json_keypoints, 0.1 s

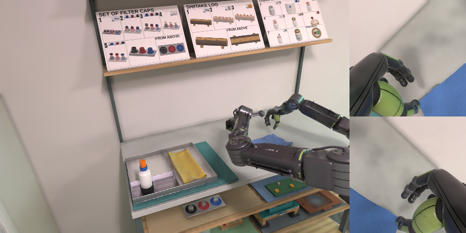R 689 -125 73, 10 0 -99, 99 6 10, 31, tips 15 23 124, 24 70 125, 6 70 125, -10 40 66, -22 39 59. L 688 113 74, 10 -2 -99, -98 18 -10, 31, tips 15 -24 124, 24 -70 125, 6 -70 125, -10 -40 66, -21 -39 59. Base. Camera -248 731 699, 88 -26 -41, -32 -94 -9
{"right": {"points": [676.6, -125.4, 192.5, 663.2, -126.6, 70.5, 714.3, -123.6, 75.7], "thumb": [14.8, 23.5, 124.4], "index": [23.9, 69.7, 125.2], "middle": [6.3, 70.0, 125.2], "ring": [-10.0, 40.0, 66.1], "little": [-21.7, 39.3, 59.2]}, "left": {"points": [676.0, 115.1, 193.0, 662.8, 117.4, 71.0, 712.9, 108.1, 76.2], "thumb": [15.4, -23.6, 123.9], "index": [23.5, -69.8, 125.1], "middle": [6.4, -69.9, 125.1], "ring": [-10.0, -40.3, 65.6], "little": [-21.2, -39.4, 59.3]}, "base": [0.0, 0.0, 0.000]}

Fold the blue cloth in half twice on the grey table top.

{"right": {"points": [675.7, -123.4, 193.1, 660.1, -125.2, 70.9, 715.4, -120.5, 76.5], "thumb": [14.8, 21.5, 124.3], "index": [23.9, 72.7, 125.2], "middle": [6.3, 72.0, 125.2], "ring": [-10.0, 40.4, 65.9], "little": [-21.3, 39.5, 58.7]}, "left": {"points": [667.7, 118.9, 194.4, 656.3, 119.7, 72.3, 706.4, 110.5, 78.3], "thumb": [15.5, -23.4, 123.9], "index": [23.4, -69.7, 124.8], "middle": [6.4, -70.1, 124.8], "ring": [-10.0, -40.6, 65.5], "little": [-21.1, -39.4, 59.3]}, "base": [-0.1, 0.0, 0.000]}
